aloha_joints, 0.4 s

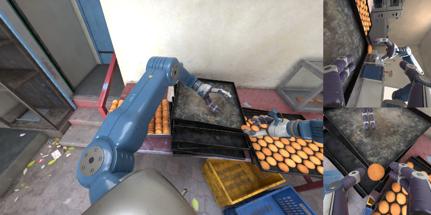R joints 124 -15 69 62 -53 -26, 670 46 969, 12 65 -75, 99 -5 12, 57, tips 0 -38 146, 12 37 146, -12 37 146. L joints 112 24 60 64 -89 46, 658 206 1011, 12 -97 -21, -3 -22 98, 103, tips 0 61 146, 12 -59 147, -12 -59 147. Torso joints 705. Camera 130 62 1467, 43 53 -73, 77 -64 -1
[1.952, 0.422, 1.040, 1.124, -1.546, 0.801, 0.82, 0.000, 0.061, 0.146, 0.012, -0.059, 0.147, -0.012, -0.059, 0.147, 2.166, -0.259, 1.204, 1.090, -0.923, -0.460, 0.46, 0.000, -0.038, 0.146, 0.012, 0.037, 0.146, -0.012, 0.037, 0.146, 0.705]

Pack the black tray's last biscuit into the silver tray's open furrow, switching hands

[1.951, 0.422, 1.038, 1.124, -1.547, 0.801, 0.59, 0.000, 0.050, 0.146, 0.012, -0.040, 0.147, -0.012, -0.040, 0.147, 2.137, -0.282, 1.218, 1.145, -0.870, -0.486, 0.46, 0.000, -0.037, 0.146, 0.012, 0.037, 0.146, -0.012, 0.037, 0.146, 0.705]
